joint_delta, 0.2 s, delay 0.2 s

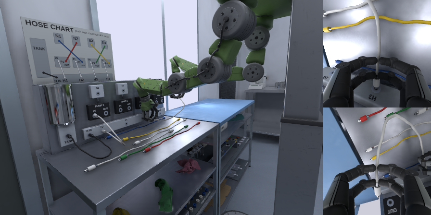R joints -9 3 75 38 115 155 53, 550 -125 1012, 0 0 -100, 34 94 0, 1, tips 19 -9 131, 18 8 131, -18 9 131, -18 -9 131. L joints -6 25 37 33 56 -113 -45, 627 60 892, 1 -33 -94, -1 94 -33, 1, tips 18 10 130, 18 -7 130, -18 -9 130, -18 9 130. Torso joints 749. Base. Camera -96 816 1163, 63 -75 -18, -77 -64 -5

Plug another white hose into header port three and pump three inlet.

R500502498499501500500499t500506496i500490494m500490495r500510495 L502531474485492517487499t500495497i500508496m500510495r500491495 B500500500
